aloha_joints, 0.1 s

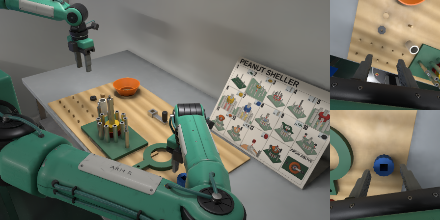R joints 77 72 -87 117 -98 84 -139, 484 -375 54, 0 0 -100, 7 -100 0, 59. L joints 117 44 -116 105 107 -79 56, 568 222 190, 0 -1 -100, 1 -100 1, 51. Torso joints 626. Camera -71 -777 723, 63 55 -54, 66 -75 1
[2.044, 0.762, -2.025, 1.838, 1.873, -1.372, 0.974, 0.46, 1.349, 1.257, -1.513, 2.049, -1.703, 1.462, -2.419, 0.54, 0.626]

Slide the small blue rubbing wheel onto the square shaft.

[2.044, 0.762, -2.025, 1.837, 1.873, -1.372, 0.974, 0.46, 1.348, 1.256, -1.513, 2.049, -1.703, 1.462, -2.419, 0.54, 0.626]
